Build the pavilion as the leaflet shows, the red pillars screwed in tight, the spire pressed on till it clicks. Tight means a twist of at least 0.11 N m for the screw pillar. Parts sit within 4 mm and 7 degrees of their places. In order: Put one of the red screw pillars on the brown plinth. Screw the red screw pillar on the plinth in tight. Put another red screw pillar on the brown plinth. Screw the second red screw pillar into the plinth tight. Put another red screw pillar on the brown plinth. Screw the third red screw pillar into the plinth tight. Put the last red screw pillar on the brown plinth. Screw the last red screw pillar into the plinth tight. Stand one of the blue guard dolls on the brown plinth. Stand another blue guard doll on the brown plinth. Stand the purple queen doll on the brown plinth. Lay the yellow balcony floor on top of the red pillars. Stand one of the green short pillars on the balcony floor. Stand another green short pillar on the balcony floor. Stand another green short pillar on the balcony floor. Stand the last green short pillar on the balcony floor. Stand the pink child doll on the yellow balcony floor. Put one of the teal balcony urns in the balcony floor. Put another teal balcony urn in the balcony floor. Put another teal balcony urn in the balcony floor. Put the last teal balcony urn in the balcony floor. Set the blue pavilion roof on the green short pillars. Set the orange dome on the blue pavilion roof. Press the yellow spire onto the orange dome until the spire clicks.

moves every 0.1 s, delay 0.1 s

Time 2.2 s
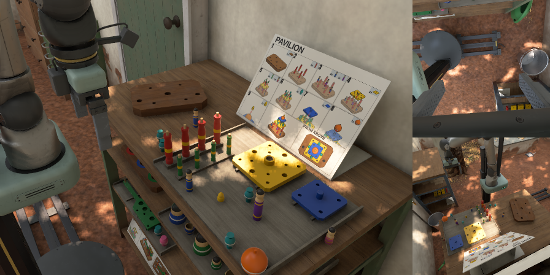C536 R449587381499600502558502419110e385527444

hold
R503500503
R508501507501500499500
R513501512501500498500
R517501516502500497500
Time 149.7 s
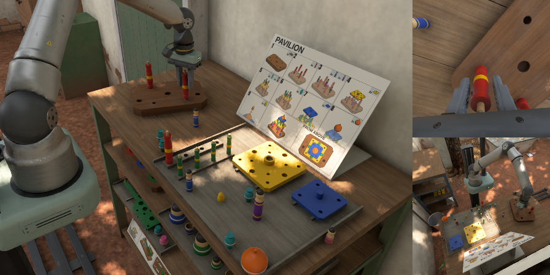C536 R479645534502600499410502543033e412544489

R501500500500455500500
R500499500500453500500
R500500500500452500500
R500500500500452500500
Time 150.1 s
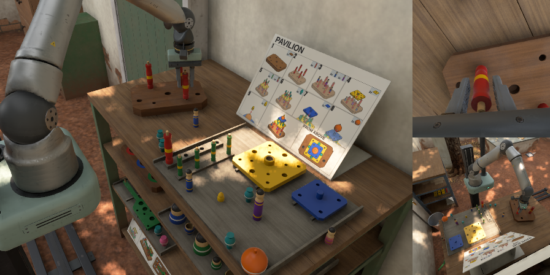C536 R479644534502600500403502477033e418540485

R500500500500453500500
R500500500500453500500e511495493
R500500500500452500500
R500500500500452500500
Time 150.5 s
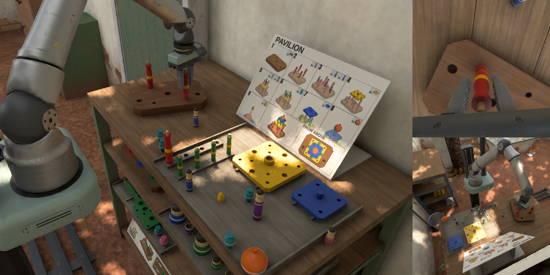C536 R479645534501600502443502418033e423537481

R500500499500452500500
R500500500500452500500
R500500500499452500500
R500500500499452500500
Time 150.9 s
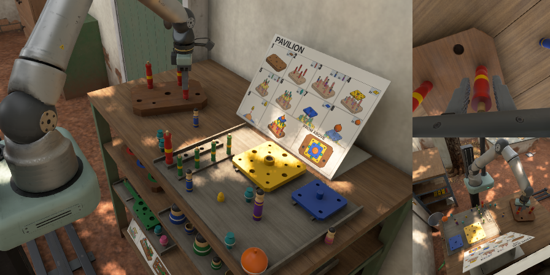C536 R479645534500600502513502401033e429535478

R500500500500452501500
R500499500500453501500
R500499500500452500500
R500500500500452500500
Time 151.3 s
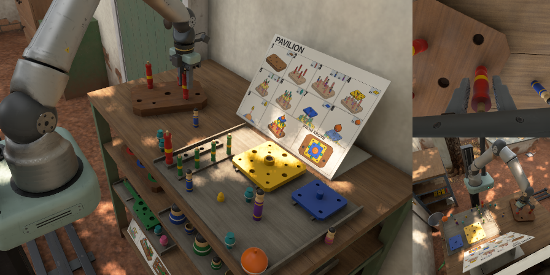C536 R479644534499600501576502435033e435534474

R500500500500452500500
R500500500500452500500e509499493
R500500500500452500500
R500500500500453500500
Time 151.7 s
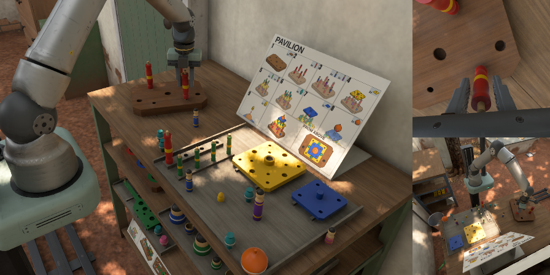C536 R479644534498600500600502503033e440534471

R501500500500453500500
R500500500500452500500
R500501500500452500500
R500500500500452500500
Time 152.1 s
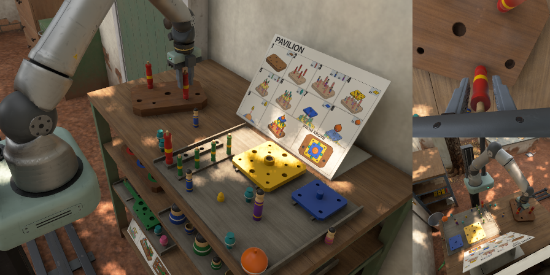C536 R479644534499600499572502569033e446534467

R500499500500453500500
R500499499500452500500
R500500499500452500500
R500500500500452500500
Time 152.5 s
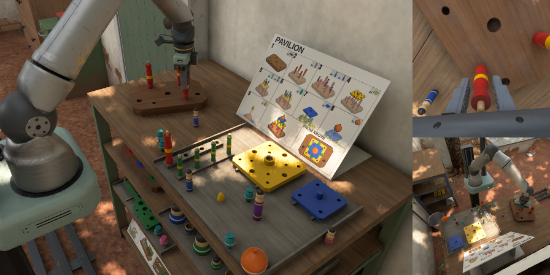C536 R479644534500600498508502600033e452535463

R500500501500452500500
R500500500500452500500
R500500500500454500500
R500500500500460501500
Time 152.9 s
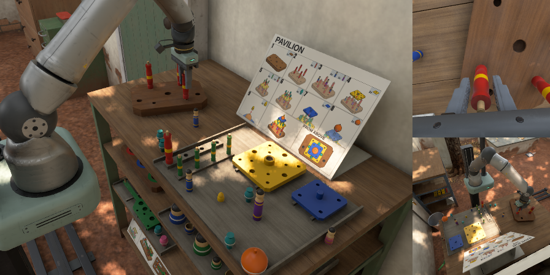C536 R479644534501600499439502579033e458537460

R500500501500466501500
R500500500500474500500
R500500500500482500500
R499500500500491500500
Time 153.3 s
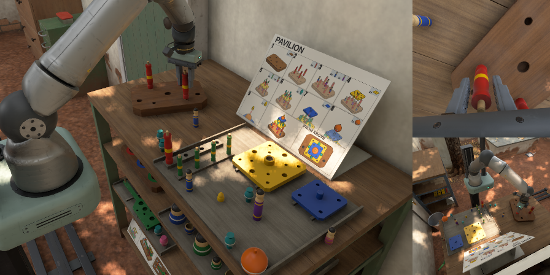C536 R479644534502600499410502543033e462540457

hold
R500500500
hold
R500500500500500500467
hold
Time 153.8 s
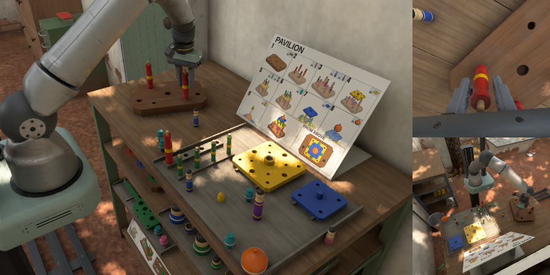C536 R479644534502600499408502539033e463540457

R500500500
hold
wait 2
R500500500500506500500e495497502
R500500500500514500500
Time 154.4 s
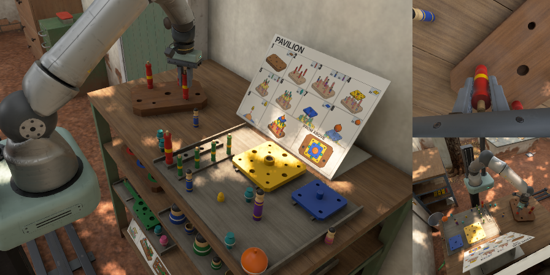C536 R479644534502600499408502538021e463540457

R500500500500522500500
R500500500500528500500
R500501500500536500500
R500501500500542500500
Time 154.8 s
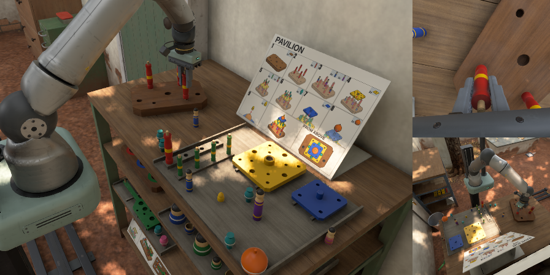C536 R479644534501600499424502565021e460539459

R500501500500545500500
R500500500500545500500
R500501500500545500500
R500501500500545500500
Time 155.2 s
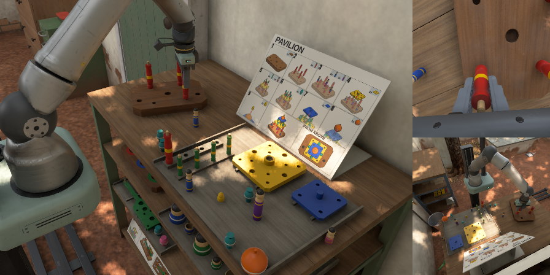C536 R479644534500600498481502598021e455536462

R500501500500546500500
R500501500500546500500
R500501500500545500500
R500501500500545500500
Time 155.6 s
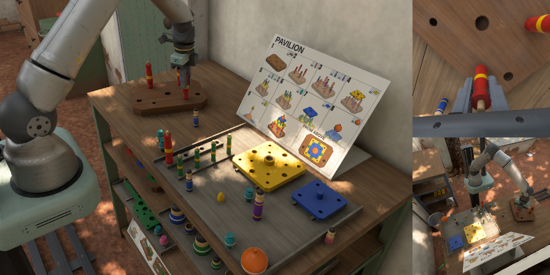C536 R479644534499600499548502588021e449535465

R499501500500545500500
R499501501500545500500
R499501500500546500500
R499502500500546500500
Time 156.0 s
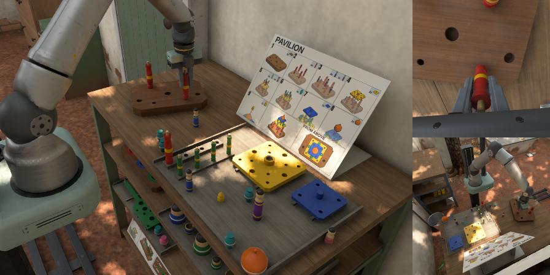C536 R479644533498600500593502537021e444534468

R499502500500545500500
R500501500500545500500
R500501500500545500500e486501510
R500501500500545500500
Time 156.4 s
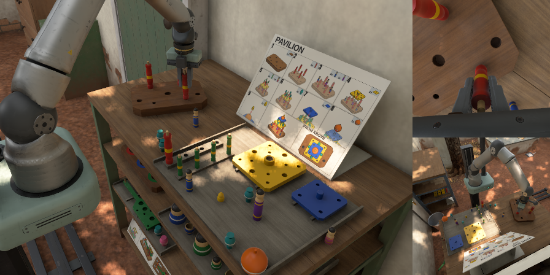C536 R479644533499600501595502469021e439534471

R500501501500545500500
R500501501500546500500
R500501501500545500500
R500501501500545500500
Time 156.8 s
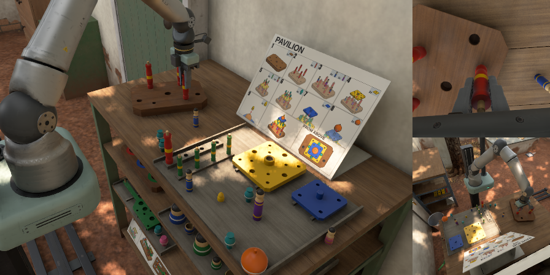C536 R479644533499600501553502415021e433535475

R500501501500545500500
R500502501500546500500
R500502501500546500500
R500502501500545500500
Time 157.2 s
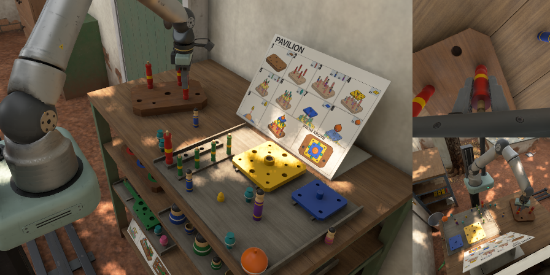C536 R479645534500600502486502401021e427536479

R500502501500545500500
R501502501500545500500
R501502501500545500500e486508511
R501502501500545500500
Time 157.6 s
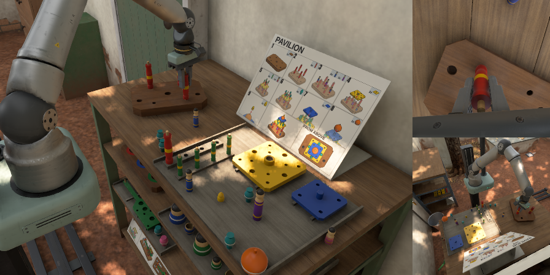C536 R479645534501600501426502433021e422538482

R501502500500545500500
R501501500500545500500
R501501500500546500500
R501502501500545500500
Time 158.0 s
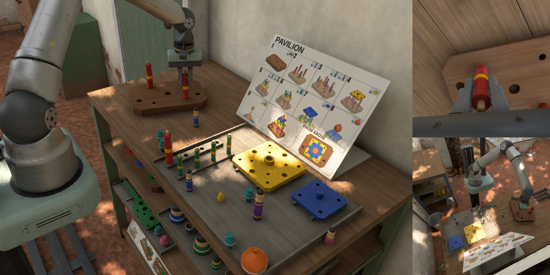C536 R479645534501600500400501495021e417541486

R500502500500539500500
R500502500500532500500
R500502500500524500500
R500501500500517500500
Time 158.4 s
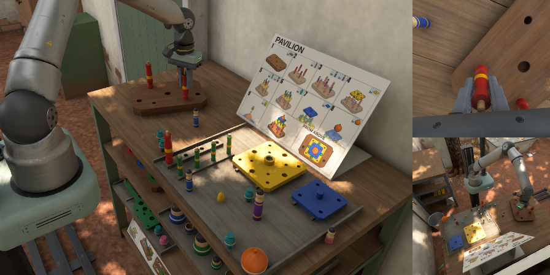C536 R479645534501600499415501552021e412544489

R500501500500509500500
hold
hold
R500501500500500500515
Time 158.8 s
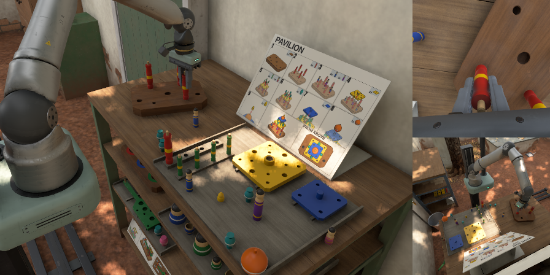C536 R479645534501600499424502565021e411545490

R500501500500500500512
hold
hold
R500500500500498500500
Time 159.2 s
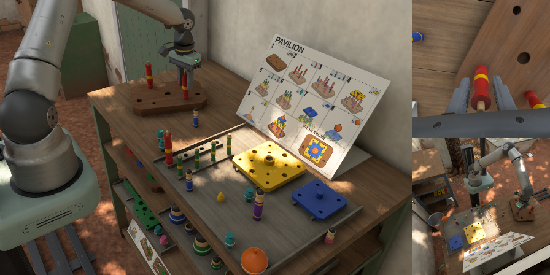C536 R479645534501600499424502565033e411545490

R501500500500493500500
R501500500500486500500
R500500500500478500500
R499500500500470500500
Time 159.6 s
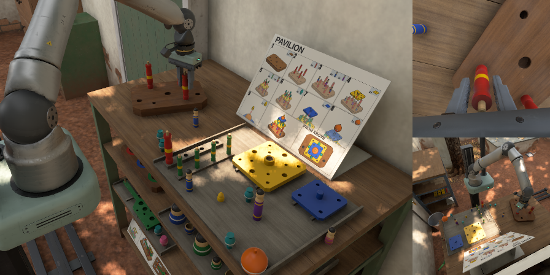C536 R479645534501600499415502553033e412545489

R500500500500462500500
R501500500500455500500e509494493
R500500500500453500500
R499500500500452500500
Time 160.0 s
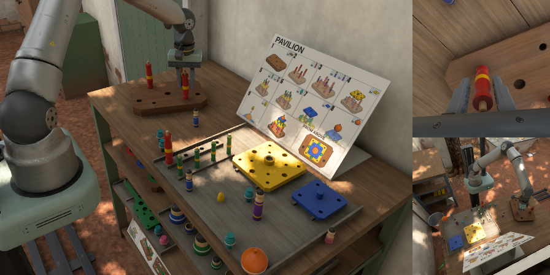C536 R479645534502600500400502495033e416542487

R501500500500452500500
R501500500500452500500
R500500500500452500500
R499499500500452501500
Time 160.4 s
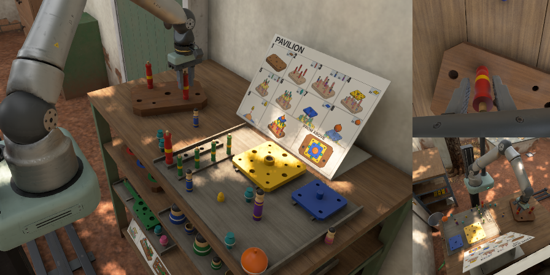C536 R479645534502600501430502429033e422539483

R499499500500452501500
R500500500500453500500
R500500500500453500500
R499500500500452500500
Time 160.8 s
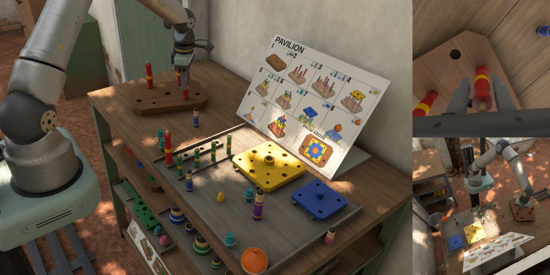C536 R479645534500600502494502400033e428536479

R500500500500452500500
R500500499500452500500
R501499499500452500500
R501499500500452500500e510498494
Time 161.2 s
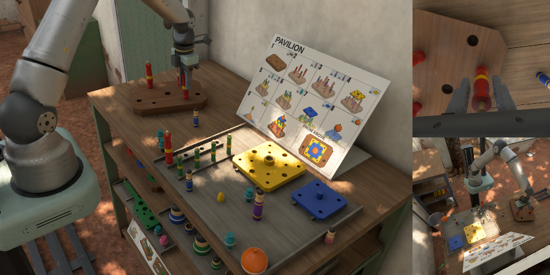C536 R479645534499600501563502422033e434535475

R500500501500452500500
R499501500500452500500
R500500499500453500500
R500500500500453500500
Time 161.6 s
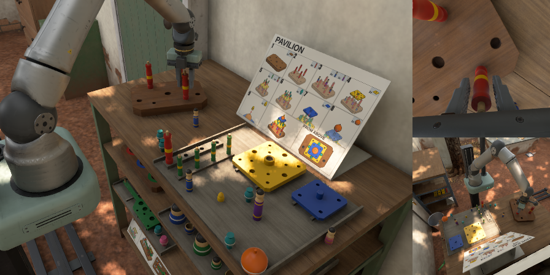C536 R479645534499600500599502485033e439534472

R500501501500452500500
R500501500500452500500
R500500500500452500500
R500500500500452500500
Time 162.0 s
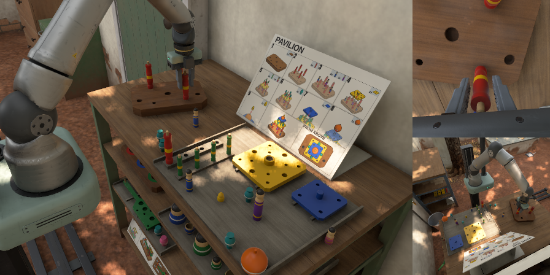C536 R479645534499600499584502555033e445534468

R500500500500453500500
R500499500500453500500
R500500500500452500500
R500501500500452500500
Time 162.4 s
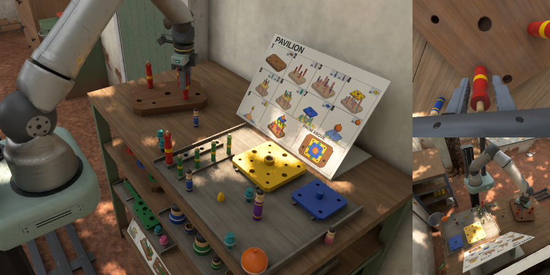C536 R479645534500600499526502597033e451535465

R500501500500452500500
R500500500500452500500
R500499500500453500500
R500499500500454500500
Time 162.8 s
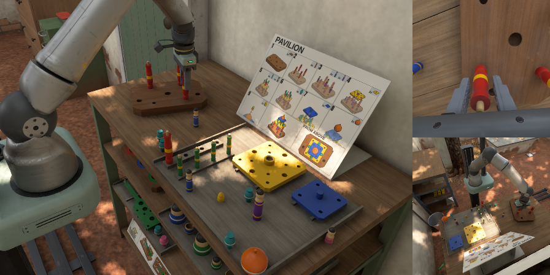C536 R479645534501600498454502589033e457537461

R500500500500459500500e509504494
R500500500500466500500
R500500500500475500500
R500500499500482500500
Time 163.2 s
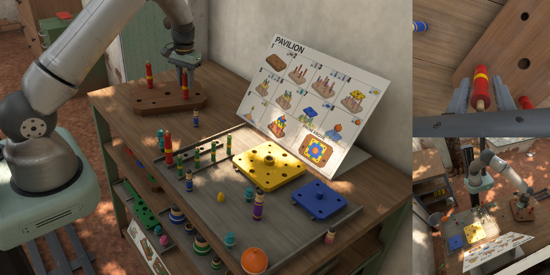C536 R479645534502600499413502549033e461539458

R500500499500490500500
hold
hold
R500500501500501501492
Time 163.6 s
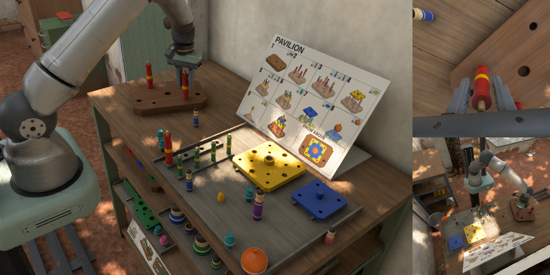C536 R479645534502600499408502538033e463540457

hold
R500500500500500500492
hold
R500500499500500500492
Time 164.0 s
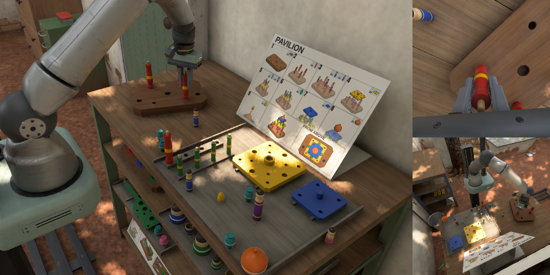C536 R479645534501600499408502539021e463540457

hold
R500500500500500500492
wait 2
R500500500500507500500
R500500500500515500500
R500500500500523500500
R500500500500529500500
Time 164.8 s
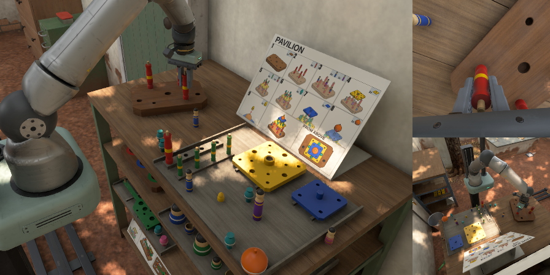C536 R479645534501600499413502548021e462540458

R500500500500536500500
R500501500500542500500
R499501500500545500500
R499501500500545500500
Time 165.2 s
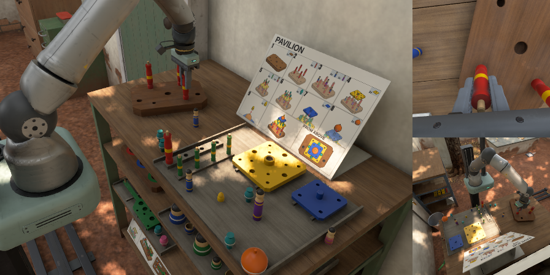C536 R479645534501600499450502586021e458538460

R499501500500544500500
R499501500500544500500
R499501499500545500500
R499501499500545500500
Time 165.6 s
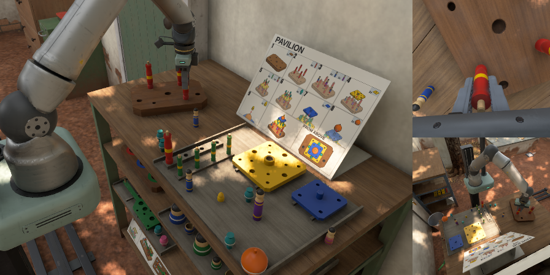C536 R479645534500600498515502599021e452536463

R500501499500545500500
R499501500500544500500
R499500500499544500500
R499500500500545500500
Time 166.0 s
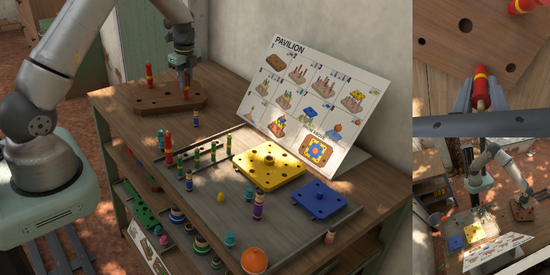C536 R479645533499600499574501567021e447534467

R499501500500545500500
R499501500500544500500e485500510
R499501500500545500500
R499501500500545500500
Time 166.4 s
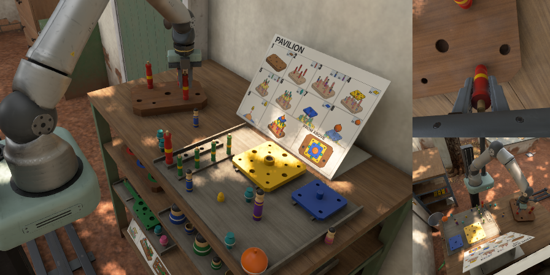C536 R479645533498600500600502505021e441534470

R499501500500544500500
R499501500500544500500
R499501500500545500500
R499501500500545500500
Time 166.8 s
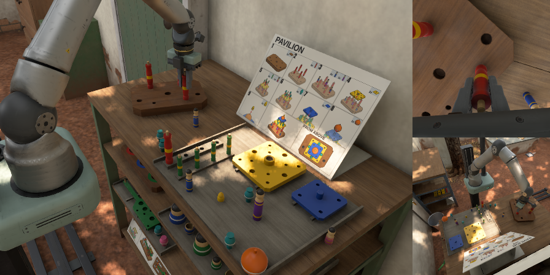C536 R479645533499600501580502441021e436534473

R500501500500544500500
R500501501500544500500
R500501501500544500500
R500501500500544500500
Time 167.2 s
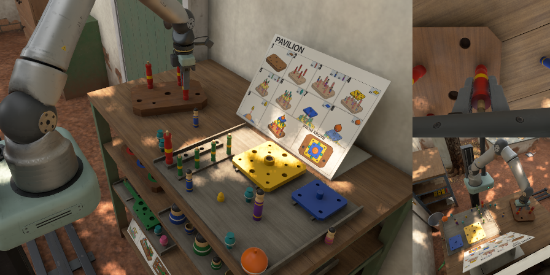C536 R479645534500600502525502403021e430535477

R500501500500545500500
R500501500500545500500
R500502501500545500500
R500502501500544500500e487507511
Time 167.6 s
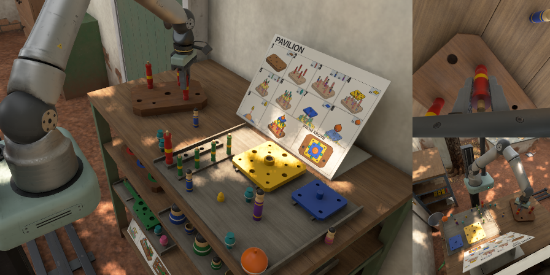C536 R479645534501600501458502409021e425537480

R501502501500538500500
R501502500500532500500
R500501500500527500500
R500501501500524500500
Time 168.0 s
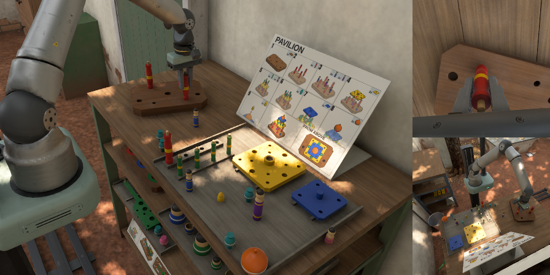C536 R479645534501600501415502448021e420539484

R500501501500521500500
R500501500500519500500
R500501500500518500500
R500501500500516500500
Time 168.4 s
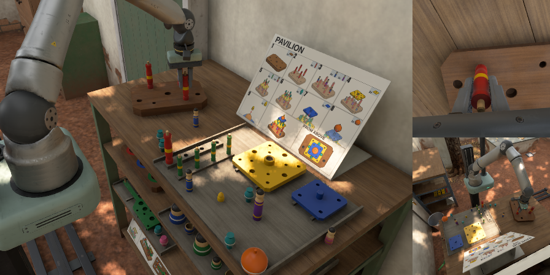C536 R479645534502600500403502478021e418540486

R500501500500515500500
R500500500500515500500
R500500500500514500500
R500500499500514500500
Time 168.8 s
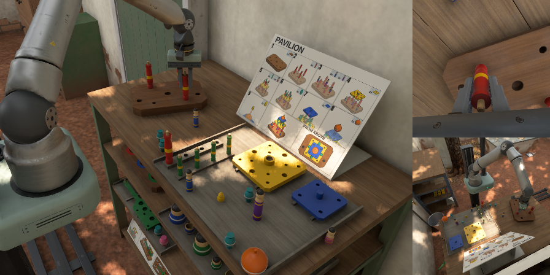C536 R479645534502600500400502501022e416542487

R500501499500514500500
R500501500500514500500
R500501500500513500500
R500501500500512500500
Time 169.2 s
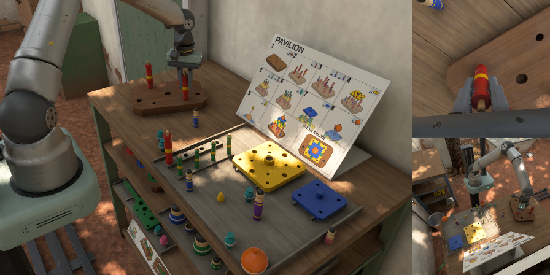C536 R479646534502600500402502521022e415542488

R500501499500512500500
R500501500500512500500
R500501500500511500500
R500500501500510500500
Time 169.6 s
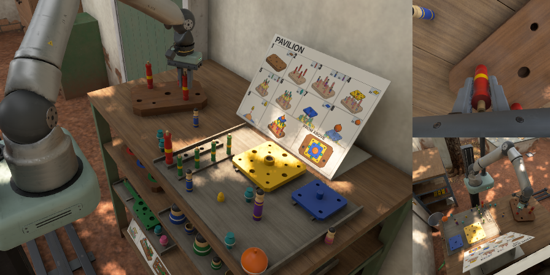C536 R479646534502600500408502538021e414543488

R500500501500509500500
R500500501500508500500e496505504
R500500500500506500500
R500500500500505500500
